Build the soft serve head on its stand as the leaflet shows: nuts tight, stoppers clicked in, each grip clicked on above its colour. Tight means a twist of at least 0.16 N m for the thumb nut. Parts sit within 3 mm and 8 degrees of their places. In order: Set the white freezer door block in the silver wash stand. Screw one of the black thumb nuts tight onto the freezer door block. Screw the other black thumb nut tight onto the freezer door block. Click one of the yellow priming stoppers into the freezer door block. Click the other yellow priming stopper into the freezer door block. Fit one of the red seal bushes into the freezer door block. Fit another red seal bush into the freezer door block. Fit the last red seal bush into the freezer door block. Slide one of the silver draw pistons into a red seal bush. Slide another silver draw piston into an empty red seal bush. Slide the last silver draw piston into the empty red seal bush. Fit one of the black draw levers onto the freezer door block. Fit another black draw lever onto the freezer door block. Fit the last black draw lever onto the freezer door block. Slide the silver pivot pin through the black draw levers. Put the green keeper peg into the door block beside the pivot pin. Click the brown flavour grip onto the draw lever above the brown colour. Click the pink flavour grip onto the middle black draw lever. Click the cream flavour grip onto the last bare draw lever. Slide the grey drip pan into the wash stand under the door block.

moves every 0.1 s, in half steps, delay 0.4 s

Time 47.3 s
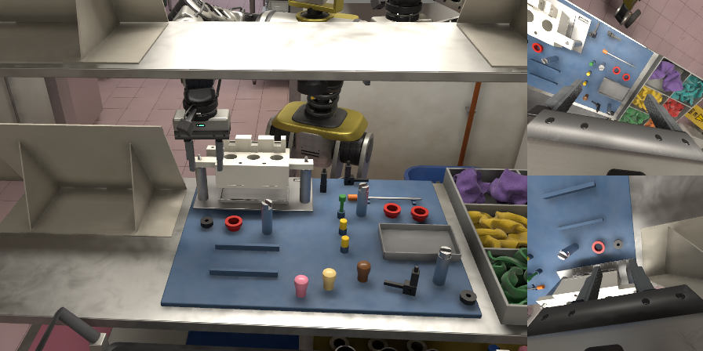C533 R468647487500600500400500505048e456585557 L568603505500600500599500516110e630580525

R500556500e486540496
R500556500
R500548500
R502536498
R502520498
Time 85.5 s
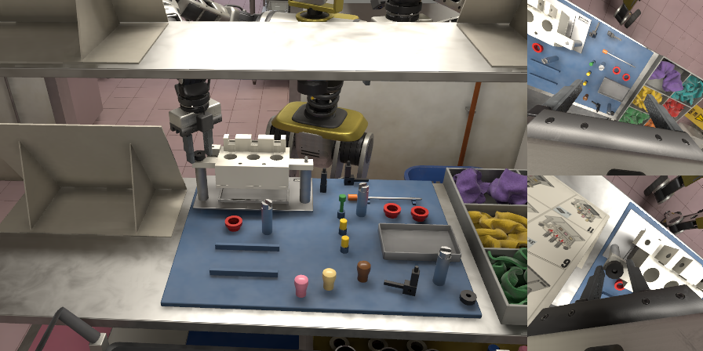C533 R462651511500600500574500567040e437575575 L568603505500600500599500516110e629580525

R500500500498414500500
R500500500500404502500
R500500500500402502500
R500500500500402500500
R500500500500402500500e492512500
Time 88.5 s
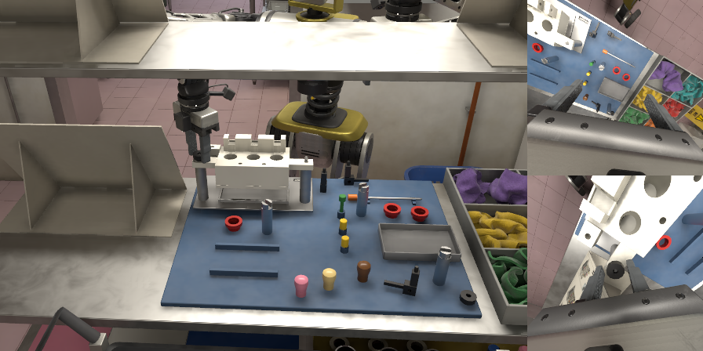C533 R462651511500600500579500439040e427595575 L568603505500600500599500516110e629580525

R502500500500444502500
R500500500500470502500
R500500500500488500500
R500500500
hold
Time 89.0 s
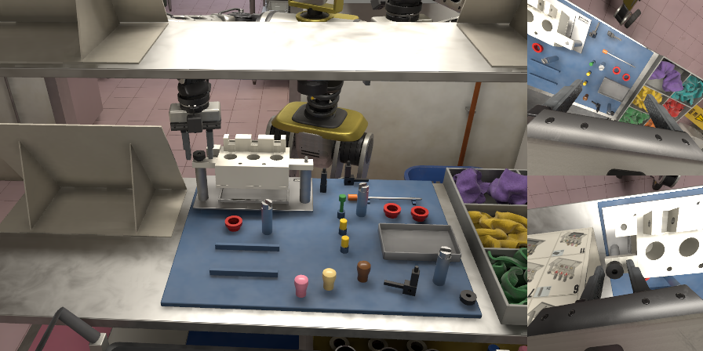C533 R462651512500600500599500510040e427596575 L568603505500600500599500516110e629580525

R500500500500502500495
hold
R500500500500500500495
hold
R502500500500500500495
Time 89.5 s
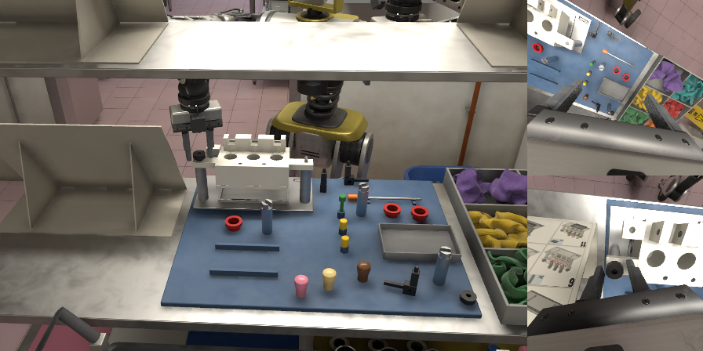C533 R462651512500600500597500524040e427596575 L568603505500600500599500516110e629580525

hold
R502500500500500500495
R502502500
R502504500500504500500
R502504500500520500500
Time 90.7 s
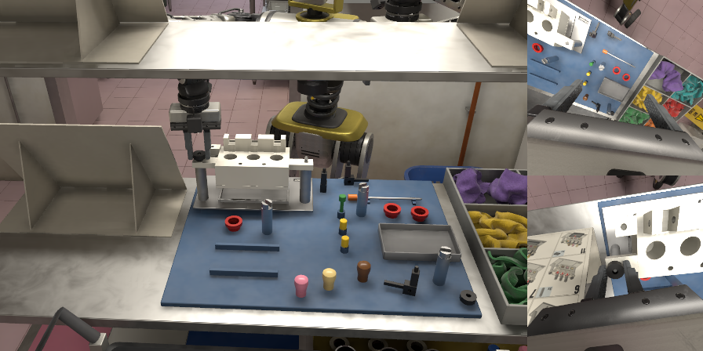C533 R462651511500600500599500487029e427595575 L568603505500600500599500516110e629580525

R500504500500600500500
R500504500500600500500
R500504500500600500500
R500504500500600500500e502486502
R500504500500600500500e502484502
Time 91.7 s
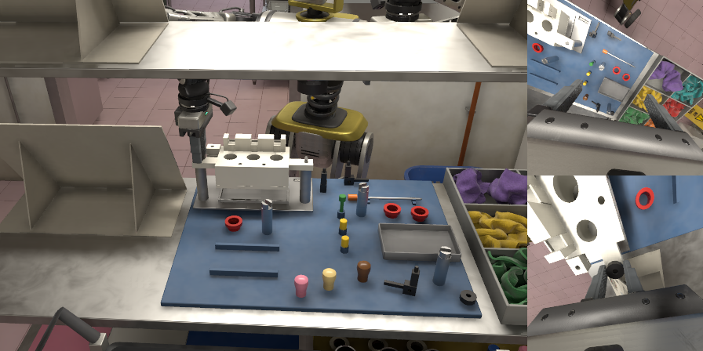C533 R462651511500600500464500407029e429590575 L568602505500600500599500516110e630580525

R500502502500600500500e504488502
R502502502500598500500e504488500
R502504502500598500500e504486500
R502504502500600500500
R502504502500600500500
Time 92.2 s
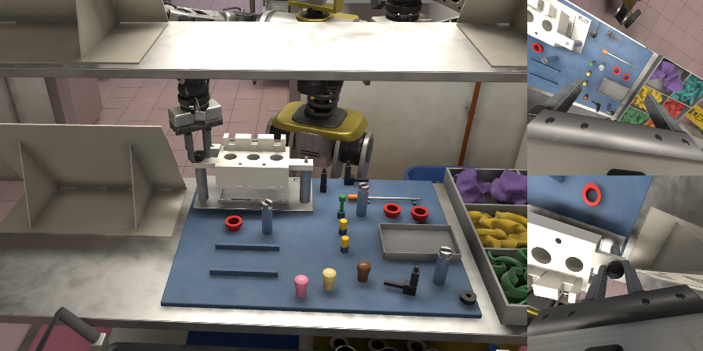C533 R462651511500600500407500462029e430588575 L568603505500600500599500516110e629580525

R502504502502598498500
R502504502502598498500
R502502502500600500500
R502502502500600500500e512480500
R502502502500598498500
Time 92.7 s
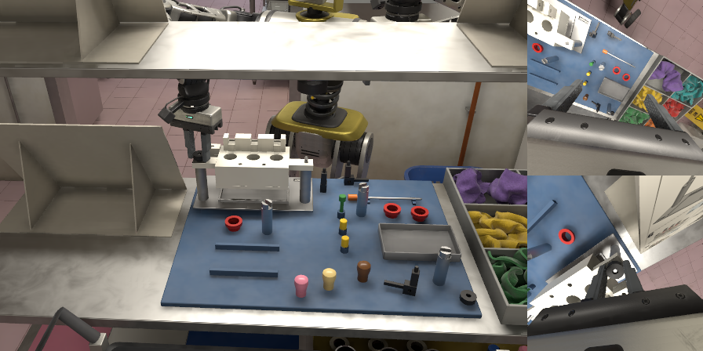C533 R462652511499600499418500557029e431584575 L568603505500600500599500516110e630580525

R502502502500598498500
R502502502500600500500
R502502500500600500500
R502502500500596500500
R502502500500578498500
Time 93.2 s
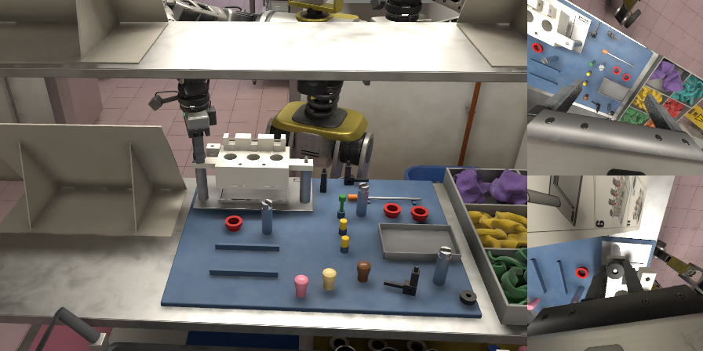C533 R461652511500600500485500599029e433580576 L568603505500600500599500516110e629580525

R502502500500558498500
R502502500500532500500
hold
hold
R502502500500498500515
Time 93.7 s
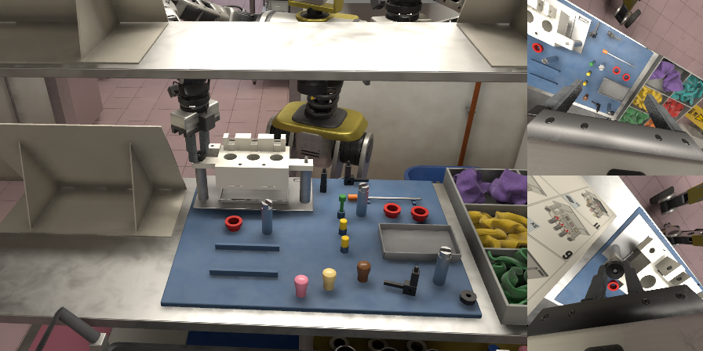C533 R462652511500600500564500576029e435576576 L568602505500600500599500516110e629580525

R502502500500498500511
hold
hold
hold
hold
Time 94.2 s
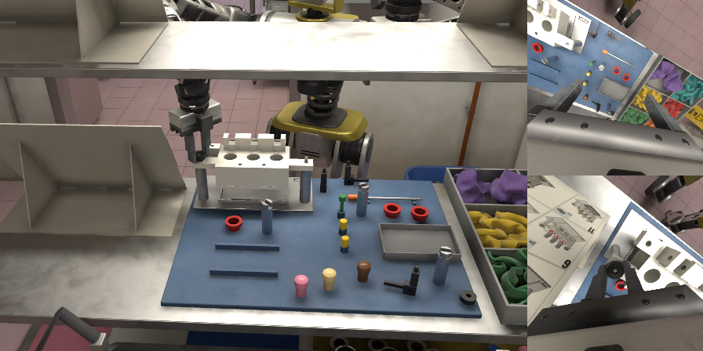C533 R462652511500600500575500566040e436576576 L568603505500600500599500516110e629580525

R500498500500498500500
R500498500500480500500
R500500500500458500500
R500502500500432500500e494508500
R500500500500414500500
R500500500500404500500
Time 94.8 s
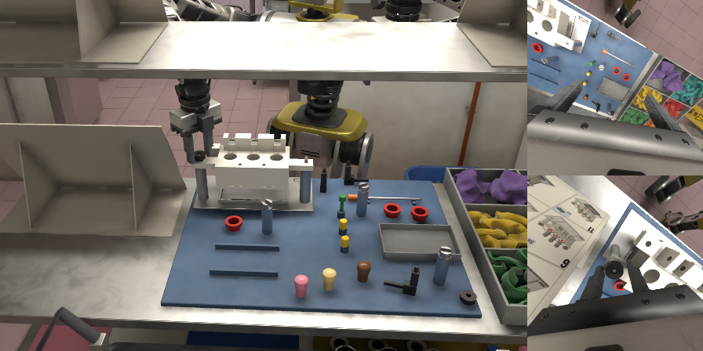C533 R462652511500600500570500571040e436576576 L568603505500600500599500516110e629580525

R500500500500402500500
R500500500500402500500
R500498500500402500500
R500500500500402500500
R500500500500402500500
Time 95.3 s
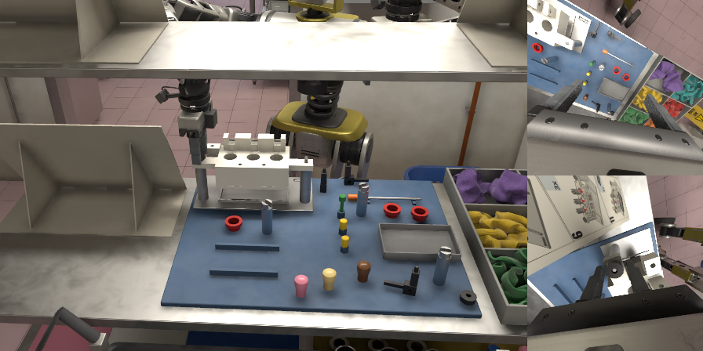C533 R462652511500600500501500600040e433580576 L568603505500600500599500516110e630580525

R498502500500402502500e496510500
R498500500500402500500e496508500
R500500500500400500500
R500500500500402500500
R500500500500402500500
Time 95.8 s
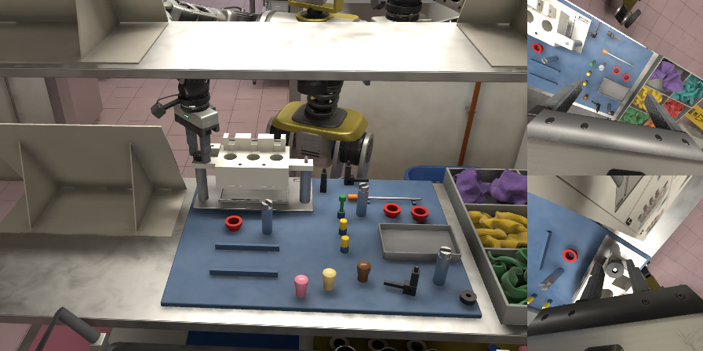C533 R462652511500600500422500563040e431584576 L568603505500600500599500516110e630580525

R500500500500402500500
R500500500500402500500
R500500500500402500500
R500500500500402500500e498506500
R500500500500402500500e498504500
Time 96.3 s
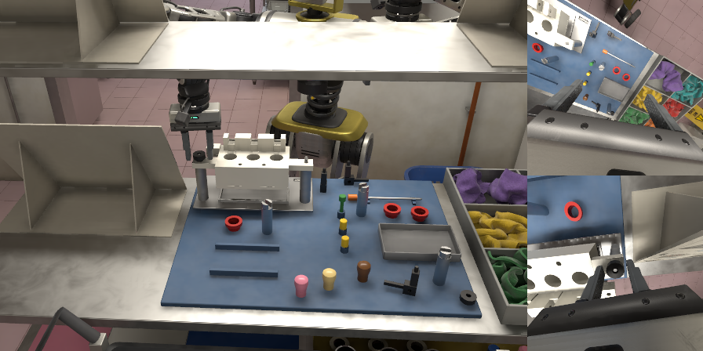C533 R462652511500600500401500487040e430587575 L568603505500600500599500516110e630580525

R502500500500402500500e498508500
R500502500500402500500e496512500
R500502500500400500500e496510500
R500498500500400500500
R500500500500402500500
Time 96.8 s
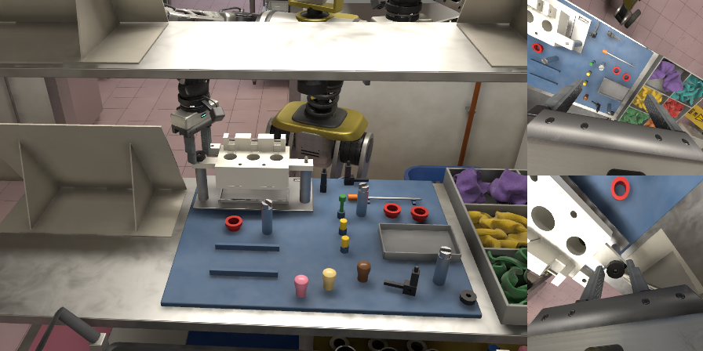C533 R462651511500600500449500414040e429590575 L568602505500600500599500516110e630580525

R500500498500402500500
R500500500500402500500
R500500500500402500500
R500502500500402500500
R500500500500402500500e500502500
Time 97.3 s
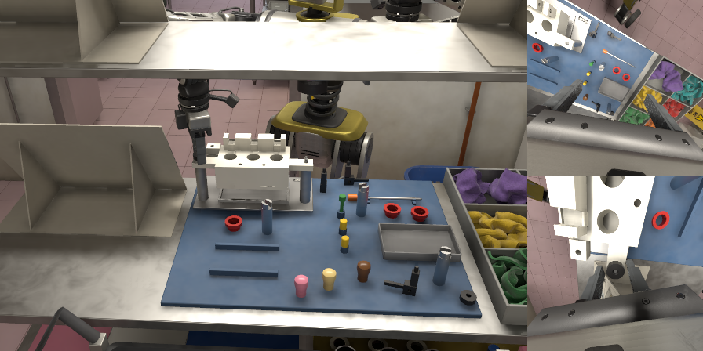C533 R462652511500600500537500407040e428593575 L568603505500600500599500516110e630580525

R500500500500402500500
R500500500500404500500
R500502500500422502500
R500500500500444500500
R500498500500468500500
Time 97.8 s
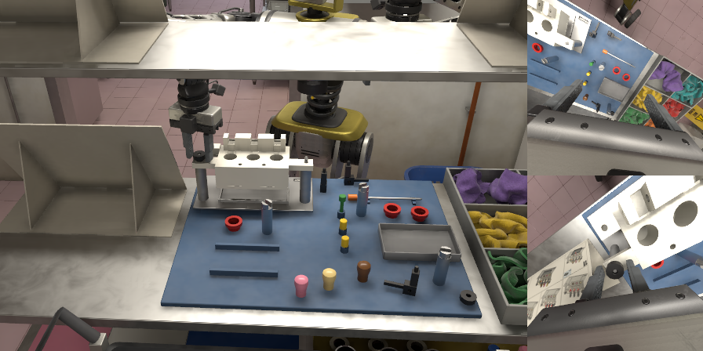C533 R462652511500600500598499480040e427595575 L568603505500600500599500516110e630580525

R500500500
hold
hold
R500500500500500500495
hold
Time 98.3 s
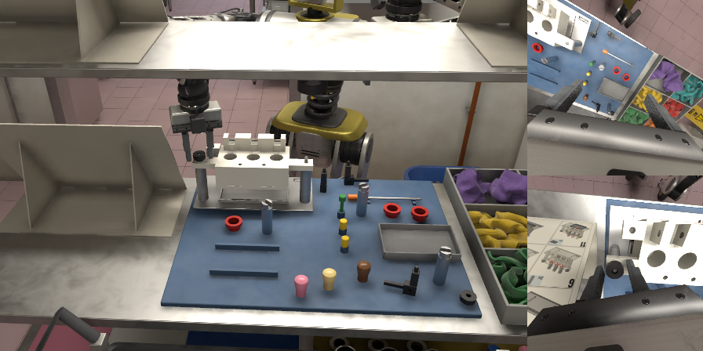C533 R462652511500600500597500524040e427597575 L568603505500600500599500516110e630580525

R500500500500500500495
hold
R500500500500502500495
hold
R502500500500500500500
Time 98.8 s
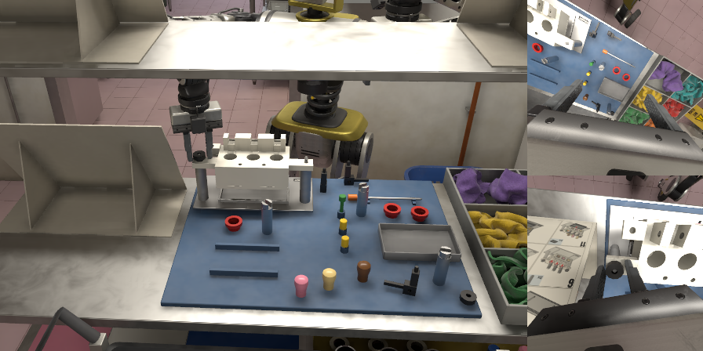C533 R462652511500600500597500524030e427597575 L568603505500600500599500516110e630580525

hold
R502500500500500500495
R502502500
R502502500500510500500
R502502502500528500500
R502502502500552500500
R502502502500576500500e502490502
R500502502500590500500e502488502
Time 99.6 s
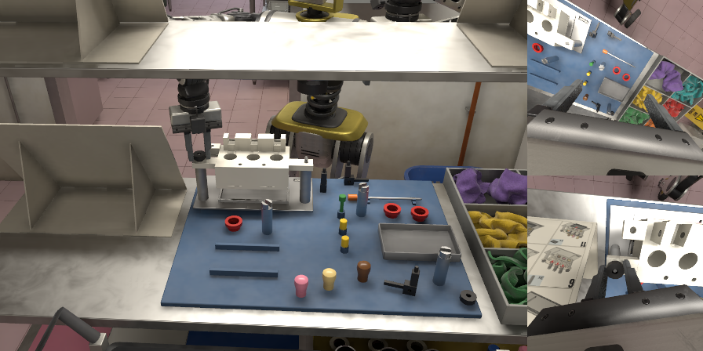C533 R462652511500600500597500523029e427597575 L568603505500600500599500516110e630580525

R500502502500594498500e500492502
R500502502500596498500e500494502
R502502502500596498500e502494500
R502502502500594500500e502492500
R500502502500594500500
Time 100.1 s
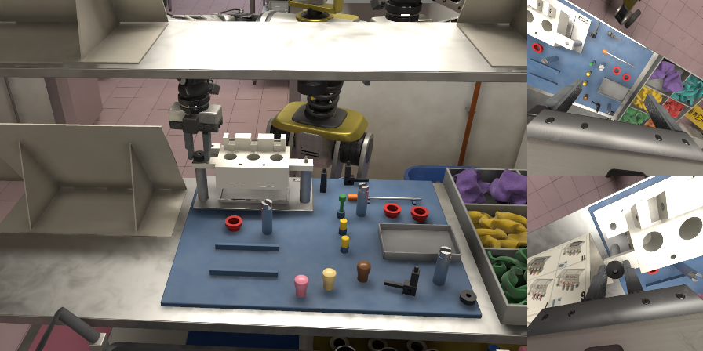C533 R462652511500600500596500472029e427595575 L568603505500600500599500516110e630580525

R500502502500594498500
R500502502500596498500
R500502502500596500500
R500502500500594500500e504488500
R500502500500594500500e504486500
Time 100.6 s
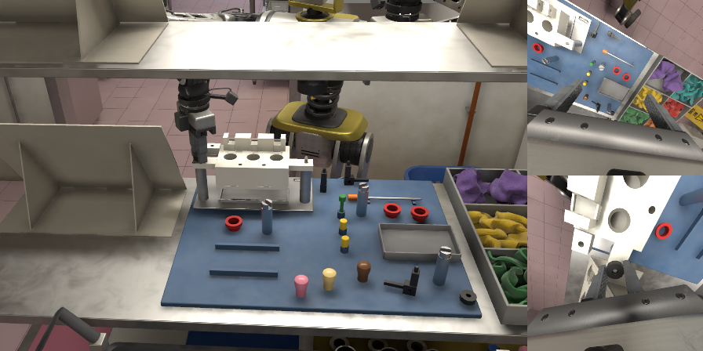C533 R462652511500600500541500409028e428593575 L568602505500600500599500516110e629580525

R500502502500594500500e504488500
R500502502500594500500e502490502
R500500502500594500500e502490502
R500500502500594500500e504490500
R502502502500596498500e504488500
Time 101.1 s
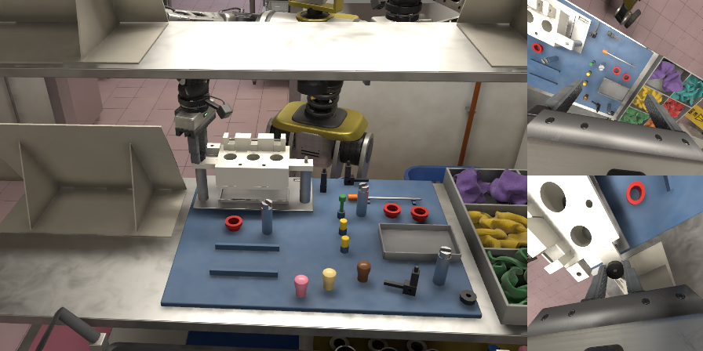C533 R462652511500600500457500410028e428591575 L568602505500600500599500516110e630580525

R502500502500596498500
R502500502500594500500
R502500502500582500500
R502500500500564500500
R502500500500542500500
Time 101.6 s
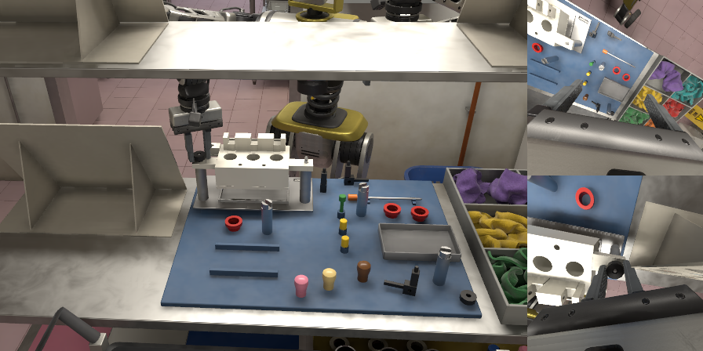C533 R462652511500600499401500483028e430587575 L568602505500600500599500516110e630580525

R502500500500520500500
hold
hold
R502500500500510498500
R502500500500522498500
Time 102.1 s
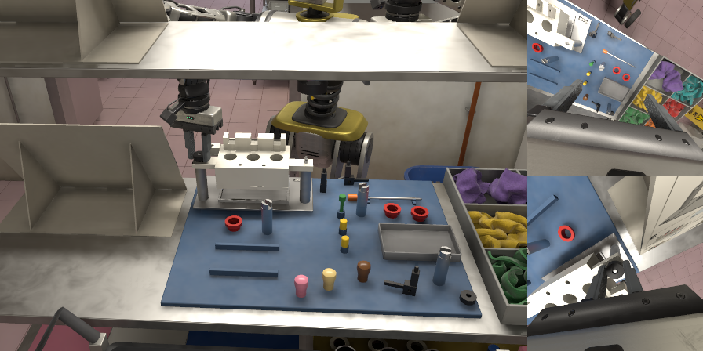C533 R462652511500600499408500539028e430585575 L568603505500600500599500516110e630580525

R502500500500536500500
R502500500500546500500
R502500500500552500500
R502500500500554500500e506488500
R502500500500554498500e508486500
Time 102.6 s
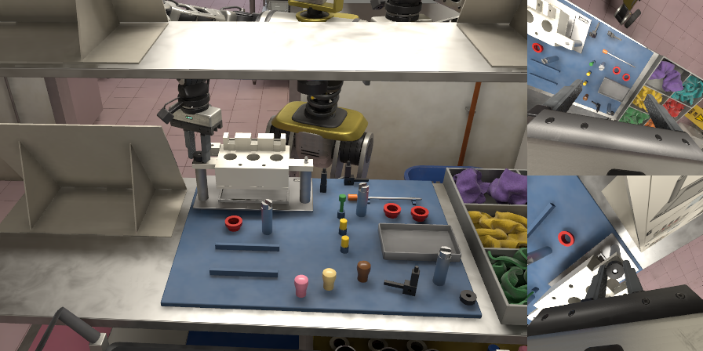C533 R462652511500600500414500551028e430585575 L568603505500600500599500516110e630580525

R502500502500552498500
R502500502500542500500
R500500500500532500500
R498500500500518500500
R498500500500508500500
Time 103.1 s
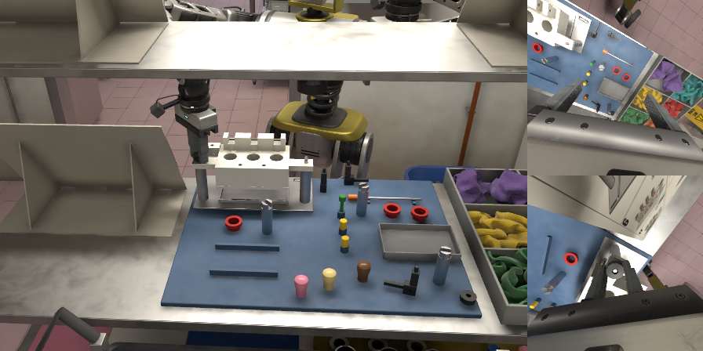C533 R462652511500600500443500582028e432583575 L568603505500600500599500516110e630580525

hold
hold
R498500500500508500500
R498500500500516500500
R500500500500526500500
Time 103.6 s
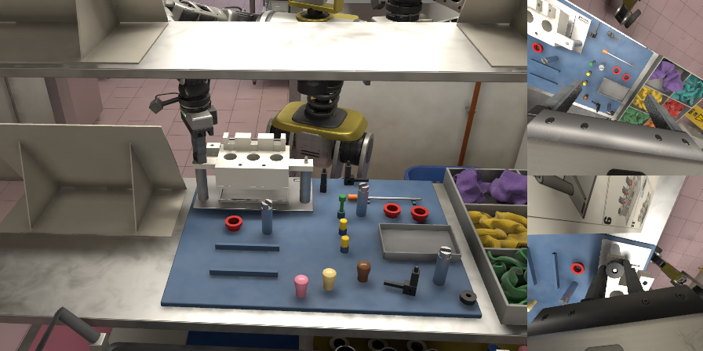C533 R462652511500600500464500593029e432582576 L568603505500600500599500516110e630580525

R500500500500532500500
R500500500500534500500
R500500500500534500500
R500500502500528500500
R500500502500520500500
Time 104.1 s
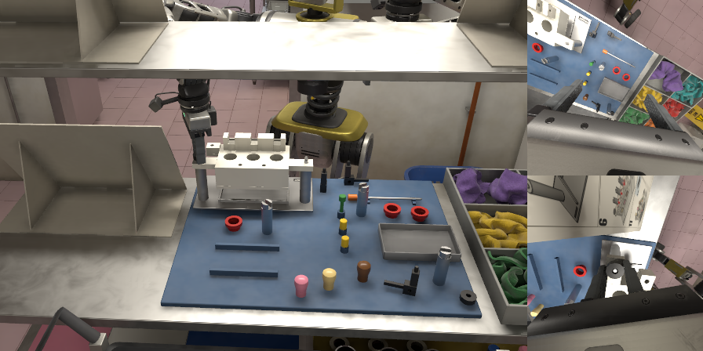C533 R462652511500600500477500597029e432581576 L568603505500600500599500516110e629580525

R500500502500512500505
hold
R500500502502500500505
hold
hold
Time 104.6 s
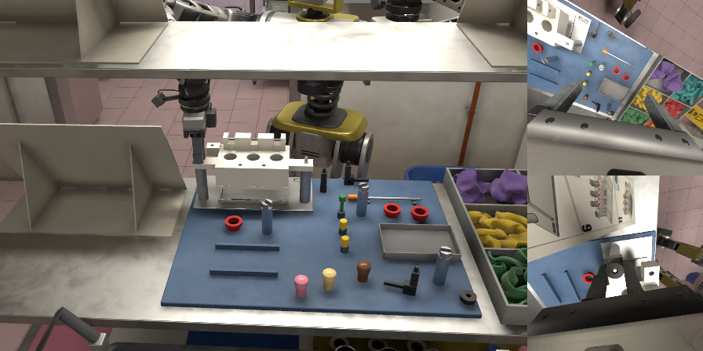C533 R462652511500600499500501600028e433580576 L568603505500600500599500516110e629580525

hold
R498500502500498500492
hold
hold
R500500502500500500500
R498500502500508500500
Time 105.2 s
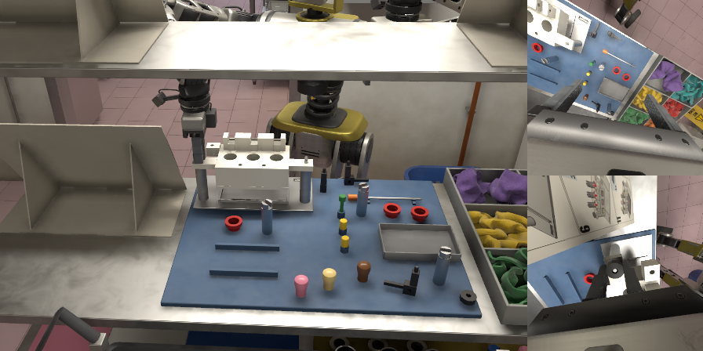C533 R462652511500600500502500600027e433580576 L568603505500600500599500516110e630580525

R498500502500518500500
R498502502500530500500
R500502502502538500500
R500502502502544500500
R500502502500546500500
R498502502500546500500
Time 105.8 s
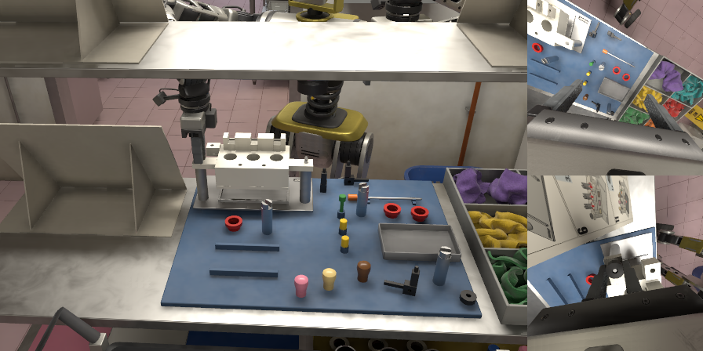C533 R462652511500600499513501599027e433580576 L568603505500600500599500516110e630580525

R498502502502544500500
R498502502502538500500
R500500502500530500500
R500500502500518500500
hold
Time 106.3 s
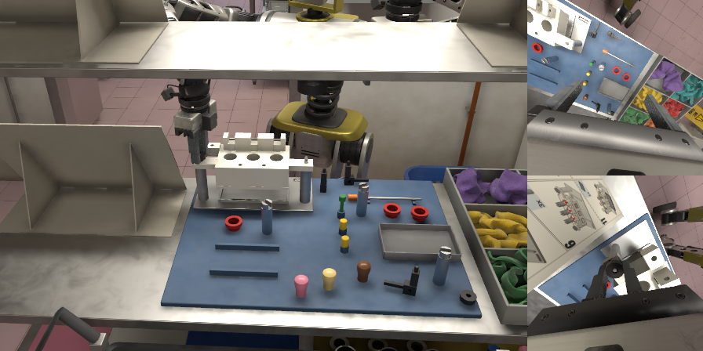C533 R462652511500600500547500588027e434578575 L568603505500600500599500516110e630580525

hold
R500500502500504500526
hold
R500500500500504500500
hold
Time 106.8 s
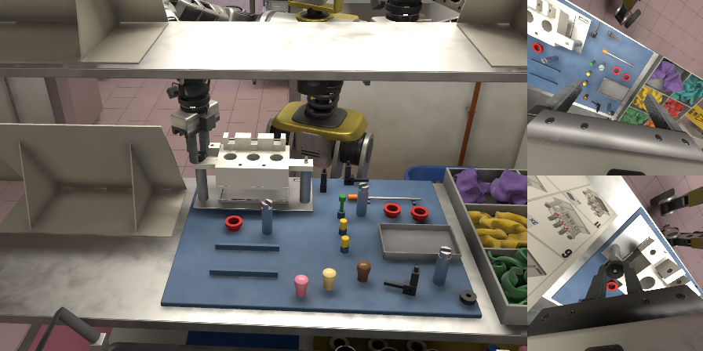C533 R462652511500600500557500582028e435578576 L568603505500600500599500516110e629580525

hold
hold
R500490500 L502506496500502500460
R500476500 L504516492500502500460e506502504
R500460500 L509532484500502500460e512506508
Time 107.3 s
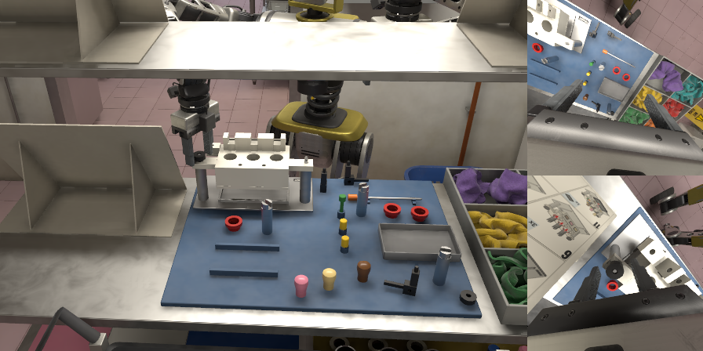C533 R462652511500600500559500581054e435577576 L568603505500600500599500516110e629580525

R500450502500498500500 L513548476498504500465e516516505
R498454502500490500500 L515566466498504500500e518530501
R494468500500480500500 L517578459498504500500e518536499
R492484502502474500500 L522582453498506498500
R490490504500468500500 L524580451496506498500
R488494506500464500500 L526578445496504498500
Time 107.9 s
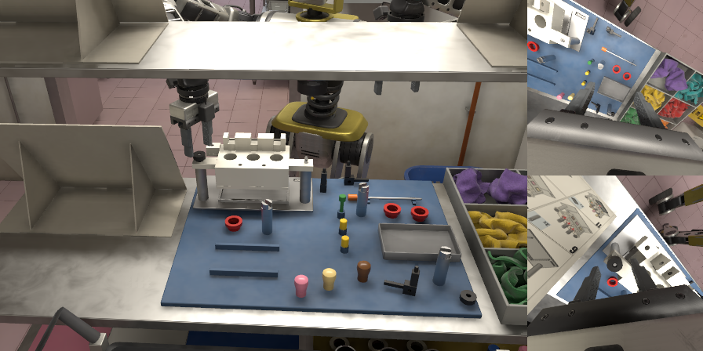C533 R462645512500600500559500581054e435575577 L570609502500600499599500514070e632582526

R488496506500464500500 L528572437496502500500
R490496504500464500500 L528562427494498500500
R490496504500464500500 L529550421492496498500
R488494506500464500500 L529540415492494498500
R488494506500464500500 L531532411492492500500
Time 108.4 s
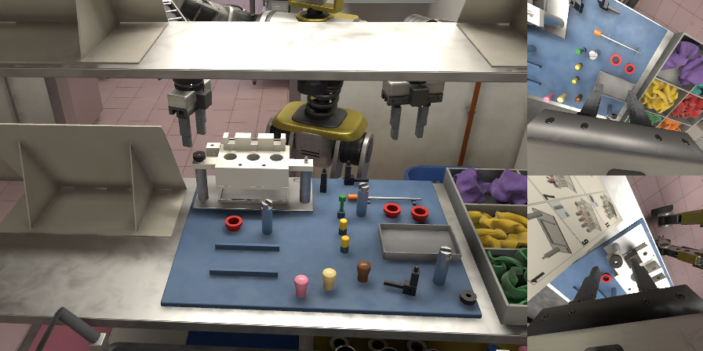C533 R459639513500600500533500594054e433575580 L576632487502600497600499509042e636593525

R490494504500462500500 L531528407492490500500
R490494504500462500500e498498506 L531526405492490500500
R490494506500464500500e498498506 L529526403490490500500
R490492506500464500500 L527526405490490500500
R490494506500464500500 L527524411492490500500
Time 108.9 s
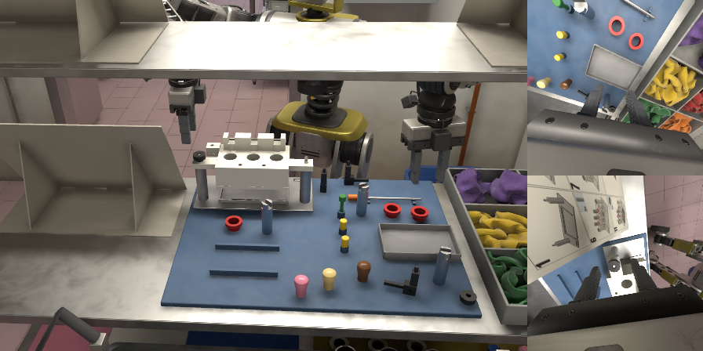C533 R456638514500600500500500600054e430576581 L584644465502600492599499515042e632596521

R488494504500464500500 L525526417492490500500
R488494506500464500500 L520534429492492500500
R488492506500464502500 L514542442494494500500
R490494504500464500500 L507550458496496500500
R490494504500464500500 L503556470
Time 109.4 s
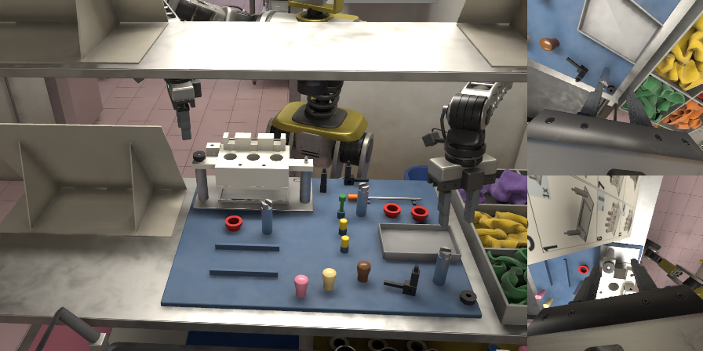C533 R454636515500600500470501595054e429576583 L592651443504599486597499522042e623597514

R488494504500464500500 L503556482
R490494506500462500500 L502550488
R490496506500462500500 L500538492
R490496506500464500500 L498524494498500500500
R488494506500464500500 L498512496
